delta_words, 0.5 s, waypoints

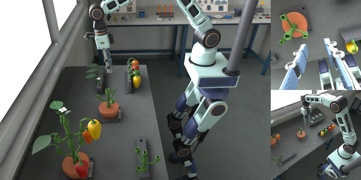R -131 559 1005, 14 99 0, -5 1 100, 41. Base. Camera 821, 0 58 82, 100 0 0

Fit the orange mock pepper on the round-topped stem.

R right 45 down 29 away 190 tipleft 5 B500500500
